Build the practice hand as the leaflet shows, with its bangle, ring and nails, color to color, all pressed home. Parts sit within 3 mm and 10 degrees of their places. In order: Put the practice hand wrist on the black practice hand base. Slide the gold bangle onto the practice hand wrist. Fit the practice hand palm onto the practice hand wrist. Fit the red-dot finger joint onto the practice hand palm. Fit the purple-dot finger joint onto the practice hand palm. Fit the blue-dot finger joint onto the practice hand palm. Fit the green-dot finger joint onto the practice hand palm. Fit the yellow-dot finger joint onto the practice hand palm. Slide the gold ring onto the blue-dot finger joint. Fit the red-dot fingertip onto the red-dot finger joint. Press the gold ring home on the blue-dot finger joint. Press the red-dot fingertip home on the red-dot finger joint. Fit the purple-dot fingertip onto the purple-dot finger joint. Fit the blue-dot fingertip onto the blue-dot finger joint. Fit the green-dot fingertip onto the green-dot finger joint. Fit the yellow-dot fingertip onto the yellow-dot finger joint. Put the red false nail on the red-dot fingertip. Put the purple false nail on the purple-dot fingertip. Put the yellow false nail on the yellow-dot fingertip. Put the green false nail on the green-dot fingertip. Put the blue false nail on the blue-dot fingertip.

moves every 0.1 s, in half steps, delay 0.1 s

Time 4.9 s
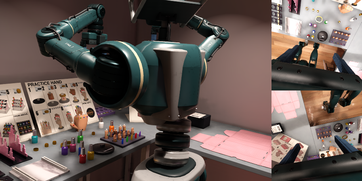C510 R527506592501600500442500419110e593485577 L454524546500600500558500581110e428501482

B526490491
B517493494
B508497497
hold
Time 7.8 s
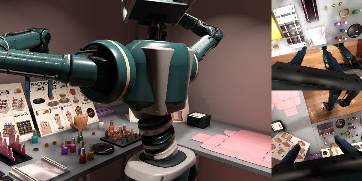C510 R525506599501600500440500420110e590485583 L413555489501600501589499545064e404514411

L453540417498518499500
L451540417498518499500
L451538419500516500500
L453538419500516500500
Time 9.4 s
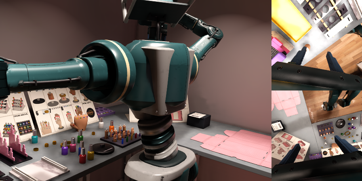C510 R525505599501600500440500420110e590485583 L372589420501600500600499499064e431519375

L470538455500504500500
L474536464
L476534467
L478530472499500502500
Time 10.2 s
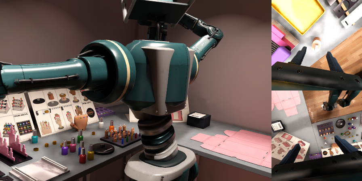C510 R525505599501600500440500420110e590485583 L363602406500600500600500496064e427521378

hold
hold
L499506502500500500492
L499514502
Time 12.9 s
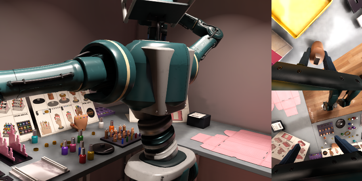C510 R525505599501600500440500420110e590485583 L363621406500600500600500498037e422526384

L499488502
L500476500
L504466501
L508452508
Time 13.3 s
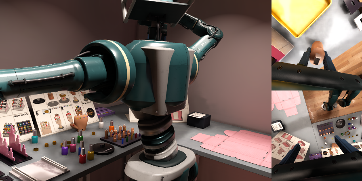C510 R525505599501600500440500420110e590485583 L363616406500600500600500498037e424524382

L512442518
L519438530
L526438542
L534440550
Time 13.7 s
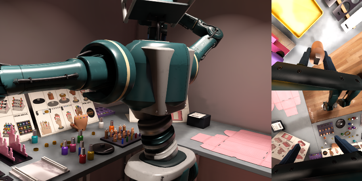C510 R525505599501600500440500420110e590485583 L366605411500600500600500498037e427521379

L539444558500502500500
L543454563500504500500
L548464568501506498500
L557476575501508498500
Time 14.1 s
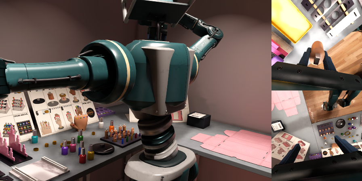C510 R525505599501600500440500420110e590485583 L375594424499600500600501496037e430519376

L560486580501510498500
L561490584501512498500
L558490586500512500500
L560492588500510500500
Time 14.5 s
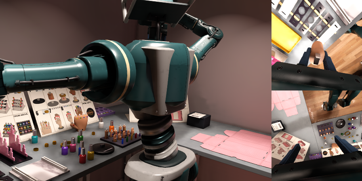C510 R525505599501600500440500420110e590485583 L389590443500600500599500488037e427520379

Re500502500 L564496589501510498500e461508537
L564494587501512498500
L565488585502512501500
L567490584500512500500
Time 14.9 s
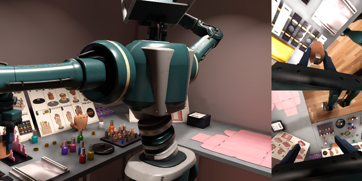C510 R525506599501600500440500420110e590485583 L403589461500600500598500480037e418522388

L565488583500512500500
L561490584501512498500
L558492586501510498500
L559492584501510498500
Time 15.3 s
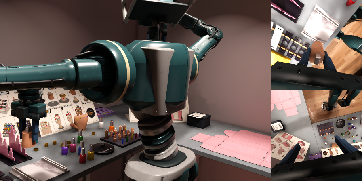C510 R525505599501600500440500420110e590485583 L416587479500600499596500471037e407525404

L561490582500512500500e462504598
L560492580502512501500e470502600
L560494580502512501500e477504604
L558494579501510498500
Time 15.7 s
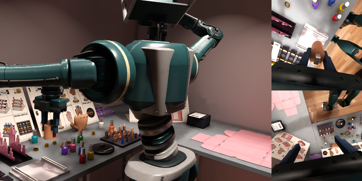C510 R525506599501600500440500420110e590485583 L430585496500600500593500463037e401526426

L556492585500512500500
L558494587500512500500
L558496586502512501500
L559496584502510499500
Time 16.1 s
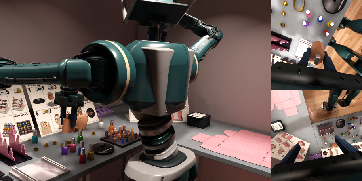C510 R525506599501600500440500420110e590485583 L442584515500600499590500455037e401528451

L559494584501510498500
L563490585500512500500e535492604
L565486583502512501500e542488600
L563484583502512501500e546488593
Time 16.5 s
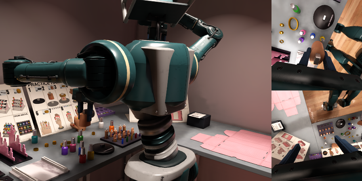C510 R525505599501600500440500420110e590485583 L456582533500600499586500448037e409527473

L559486584502510501500
L552488576500510500500
L547490566500508500500
L533494546502506499500
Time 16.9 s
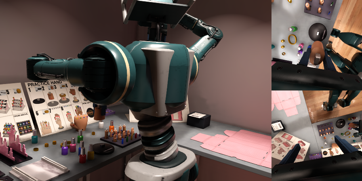C510 R525505599501600500440500420110e590485583 L467580549500600499582499442037e420526490

L520494528502504499500
L507496512
L501498504
hold
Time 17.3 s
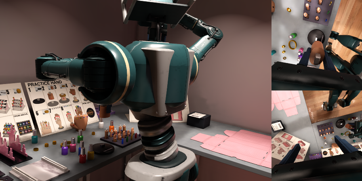C510 R525506599501600500440500420110e590485583 L470579552500600500581499441037e423525493

hold
L500510500
L498520499
L498534501
L498548501
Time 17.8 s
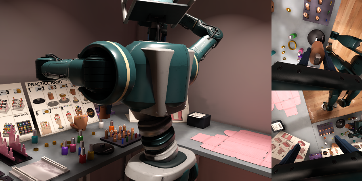C510 R525506599501600500440500420110e590485583 L470581552500600500581500441037e423526493

L499562502
L502570501
L502570499
L502566499e509526498
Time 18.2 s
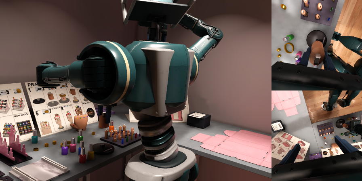C510 R525506599501600500440500420110e590485583 L470595553500600499581499441037e424535492

L502560499
L502552499
L498542499
L498530501
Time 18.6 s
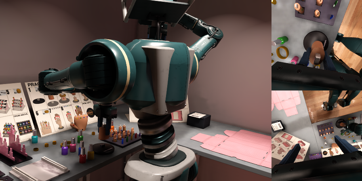C510 R525506599501600500440500420110e590485584 L470608552500600500581499441037e426540492

L498520501
L498512501
L498506499
hold
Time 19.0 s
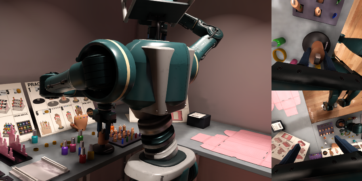C510 R525506599501600500440500420110e590485584 L470612553500600500581500441037e427542492

hold
L498500499
L496502499
L498506499
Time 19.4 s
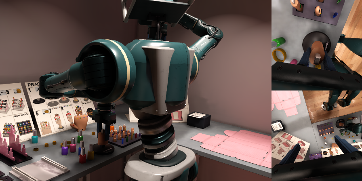C510 R525506599501600500440500420110e590485584 L469612553500600500581499441037e426542492

L500510500
L502512501
L500512500
L502512501
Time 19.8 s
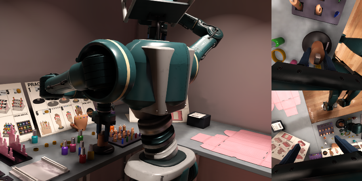C510 R525505599501600500440500420110e590485584 L469614552500600499581500441037e427543492

hold
hold
hold
L499504502
L499506502
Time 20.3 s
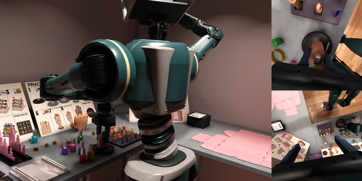C510 R525505599501600500440500420110e590485584 L469615552500600499581500441037e427543491

L499510502
L499512502
L499514502
L499512502
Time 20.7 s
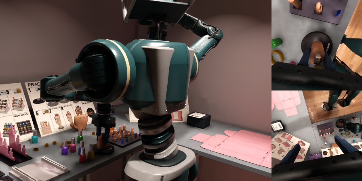C510 R525505599501600500440500420110e590485584 L469617552500600499581499441037e427544491

L499514502
L499514502
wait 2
L499512504
L499510504
L499506504
L501502504
L499496504
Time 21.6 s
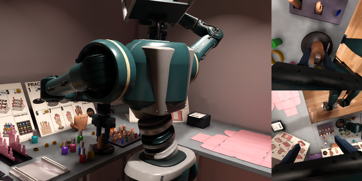C510 R525505598501600500440500420110e590485584 L469617552500600500581500441037e428545491

L499492504
L499490502
L501488502
hold
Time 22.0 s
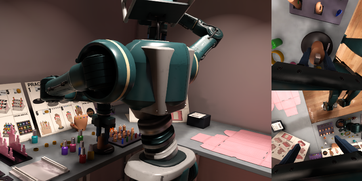C510 R525506599501600500440500420110e590485583 L469617553500600499581499441037e427545491

hold
hold
L500494500
L500498500
L500500500
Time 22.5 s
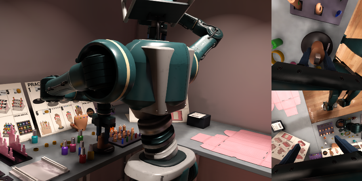C510 R525505599501600500440500420110e590485583 L469616553500600500581499441037e428545491

L500498500
L500498500
hold
L500498500500500500500
hold
L500498500500500500519
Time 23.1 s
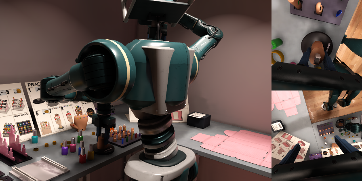C510 R525505599501600500440500420110e590485584 L469617553500600500581500441037e428545491

hold
hold
hold
L501502498
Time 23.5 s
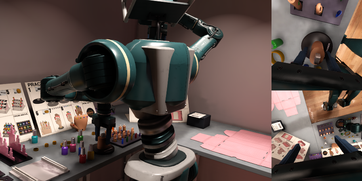C510 R525506599501600500440500420110e590485584 L469617553500600500581500441056e428544491

hold
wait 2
L500492500
L501482498
L501470498
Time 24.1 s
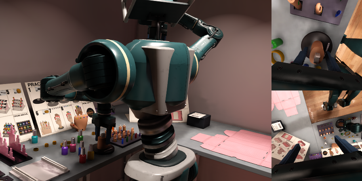C510 R525506599501600500440500420110e590485584 L469615553500600500581500441056e427544491

L501460498e487474501
L498448499501500498500
L499444498501498496500
L500448492502494492500
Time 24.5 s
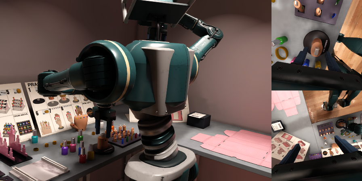C510 R525506599501600500440500420110e590485583 L469605552501600500581499441056e424538491

L498456483503488488500
L498466477506484483500
L499474473508480477500
L498480468509478475500
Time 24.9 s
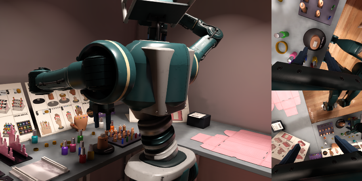C510 R525506599501600500440500420110e590485583 L469597548513599506587491451056e417538483

L498482468509478473500
L496482468509478473500
L496482468509478473500
L497480466509478475500
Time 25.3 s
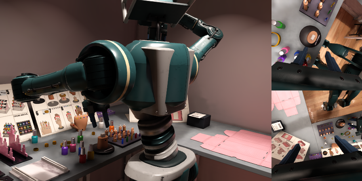C510 R525506599501600500440500420110e590485583 L468592541530594516591477464056e410542468

L495480464509478475500e477512424
L495480465509478473500
L494480467509478473500
L495482472509478473500
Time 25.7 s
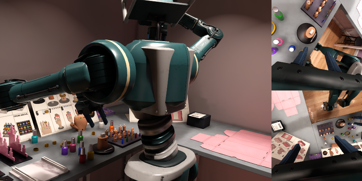C510 R525506599501600500440500420110e590485583 L467588534544585528590462478056e406546451

L496486476509478473500
L495492480509478473500
L496496482509478475500
L497496487510476476500
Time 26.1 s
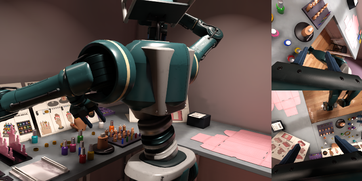C510 R525506599501600500440500420110e590485583 L465585529552575540584448488056e406549440

L499498489511476474500
L497498487509478473500
L495496486509478473500
L495494488509478473500
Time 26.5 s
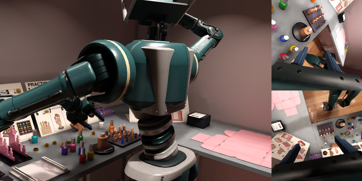C510 R525506599501600500440500420110e590485583 L464584526557559556573431499056e409553423

L497494489510478476500
L495494488510478476500
L495494488509478473500
L495494486509478473500
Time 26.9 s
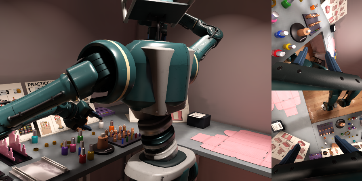C510 R525505599501600500440500420110e590485583 L463583524557544569558419504056e414555412

L493496488511478474500
L491496487511476474500
L491498487509476473500
L493496488509478475500
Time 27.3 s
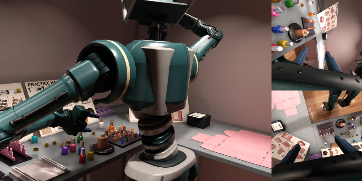C510 R525506599501600500440500420110e590485583 L461582521552530580543410506056e418556404

L490494489509478475500
L490492489510478476500
L491494487511478474500
L493494488509478473500
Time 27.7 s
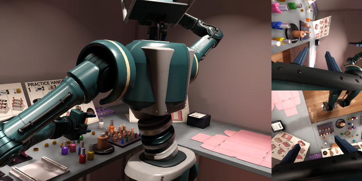C510 R525506599501600500440500420110e590485583 L459581518542516589524403505056e426560396

L491494487509478475500
L491496487508478477500
L493498488507482481500
L494498490505488487500
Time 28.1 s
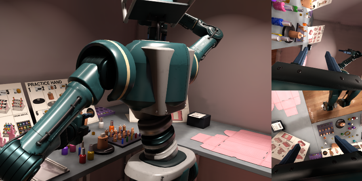C510 R525505599501600500440500420110e590485583 L457580515528503596504400502056e444568388

L498500493504492491500
hold
L500500500
hold
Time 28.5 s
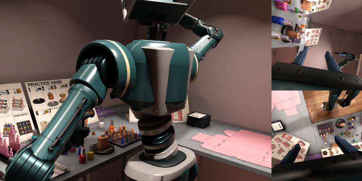C510 R525505599501600500440500420110e590485583 L456580514525500597500400500056e449569386

hold
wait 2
R502504499
R505508497498502501500
R507512496e511514499
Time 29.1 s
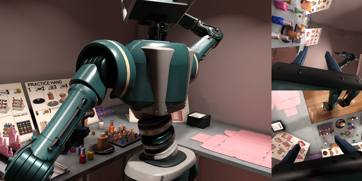C510 R525506598500600499440500420110e591486584 L456580514525500597500400500056e448569386

R510514494495504503500e513516497
R508518492495504505500e515522500
R509522490493504504500e514528504
R507528489493504504500e513532505
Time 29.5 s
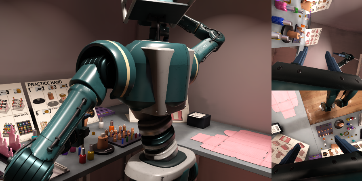C510 R527510597497600496438495422110e594491584 L456580514525500597500400500056e448569386

R505532487490504506500e513538507
R500536485488506505500e510544511
R491540487486508507500e502550515
R478546488483512508500
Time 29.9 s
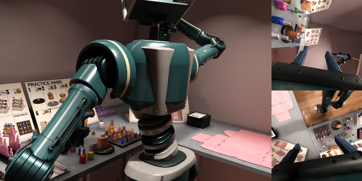C510 R527517594493599489435487425110e595497585 L456580514525500597500400500056e448569386

R465550491479518509500e487564527
R450552493475524508500e474566535
R435556497474528506500
R420558498472534503500e448566542
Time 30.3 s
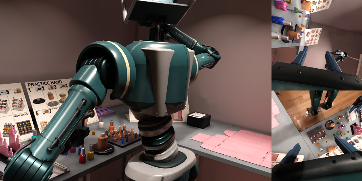C510 R519527593485596475426472439110e592510591 L456580514525500597500400500056e448570386

R406560494469536498500e431574544
R398558488471536492500e426546538 Le498498499
R390558479473536487500e421532535
R386556468476538481500e413526531
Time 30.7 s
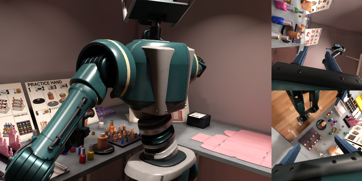C510 R499540591479589460413464466110e579524600 L456580514525500597500400500056e448569386

R386556460481534478500e404522527
R390554453488532476500e401512522
R396552446492530475500e401502515
R403550444498530475500e400494509
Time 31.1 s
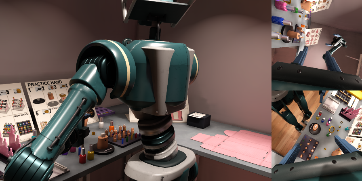C510 R475552582484587453403478494110e558529606 L456580514525500597500400500056e448569386

R414548442505528474500e404484502
R423550445509528473500e406480496
R430548451514528477500e411472491
R439548457518526480500e417470486
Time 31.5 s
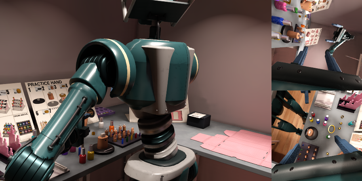C510 R455564569494592460401500516110e532524606 L456580514525500597500400500056e449569386

R449540466521524483500e426464483 Le496502499
R458538472522524485500e433462480 Le495504497
R461536482523524490500e442464478
R468530489524520494500e450462479
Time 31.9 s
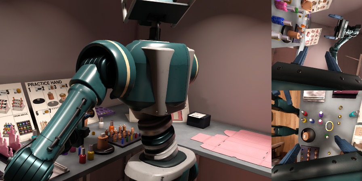C510 R445573563499597476406507534110e516517602 L456580514525500597500400500056e448569386

R472526495524518496500e456466478
R478522498521516497500e460470477
R481520501518514496500e468476479
R484512504515512498500e474476483
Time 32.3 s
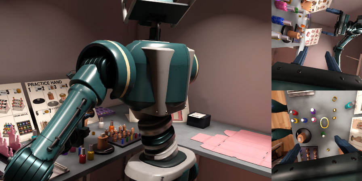C510 R440578562500600491411504545110e509512598 L456580514525500597500400500056e448569386

R488508505512510501500e481480487
R493506504510506503500e488488491
R497504503e493496494
hold
